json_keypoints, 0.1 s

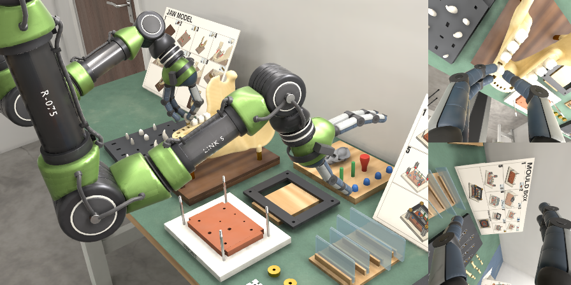R 586 -334 261, 86 -18 -48, 49 -1 87, 126, tips 0 -75 146, 12 74 147, -12 74 147. L 522 194 174, 0 0 -100, 53 -85 0, 11, tips 0 13 145, 12 -12 145, -12 -18 146. Base. Camera -93 -938 809, 45 74 -49, 82 -57 -10
{"right": {"points": [483.4, -313.3, 319.0, 550.7, -334.0, 197.5, 622.1, -335.0, 324.9], "thumb": [0.0, -74.9, 145.6], "index": [11.5, 73.7, 146.7], "middle": [-11.5, 73.7, 146.7]}, "left": {"points": [522.7, 193.6, 293.7, 530.6, 180.8, 173.6, 514.4, 206.8, 173.7], "thumb": [0.0, 12.8, 145.2], "index": [11.5, -12.2, 145.0], "middle": [-11.5, -17.5, 146.3]}, "base": [0.0, 0.0, 0.000]}

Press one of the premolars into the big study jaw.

{"right": {"points": [483.5, -313.4, 318.9, 550.8, -334.1, 197.3, 622.1, -335.0, 324.8], "thumb": [0.0, -74.8, 145.6], "index": [11.5, 73.6, 146.8], "middle": [-11.5, 73.6, 146.8]}, "left": {"points": [522.3, 196.9, 287.7, 528.0, 184.6, 168.1, 517.4, 201.5, 167.5], "thumb": [0.0, 8.7, 143.6], "index": [11.5, -5.6, 142.6], "middle": [-11.5, -17.4, 146.4]}, "base": [-0.1, 0.2, 0.000]}
